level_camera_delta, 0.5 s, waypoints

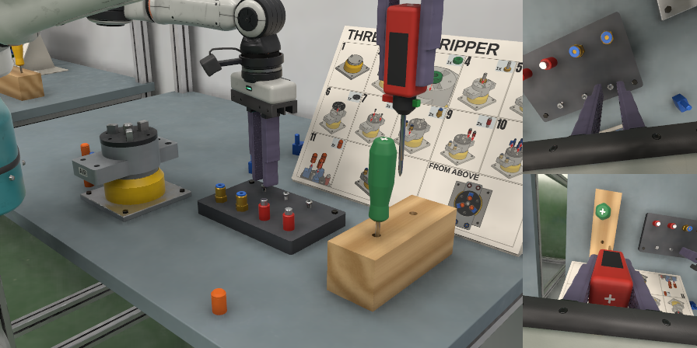R 175 156 725, 0 100 0, -70 1 71, 42. L -4 363 911, 0 100 0, -52 0 86, 24. Base. Camera 414, -1 37 93, 100 3 0

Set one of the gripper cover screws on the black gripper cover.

R500499500500500500490 L498516500500500500500 B500500500
